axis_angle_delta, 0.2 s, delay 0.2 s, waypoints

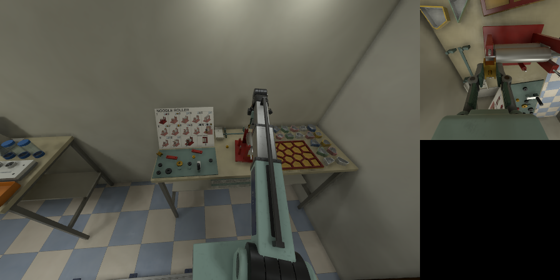R 797 -177 182, 0 0 -100, -99 17 0, 24. Base. Camera 37 165 791, 72 -5 -69, -6 -100 0

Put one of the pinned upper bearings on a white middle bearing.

position: 0.0 -0.2 -1.4; rotation: -0.77 -0.57 -0.28 0.1; gripper: 1.4
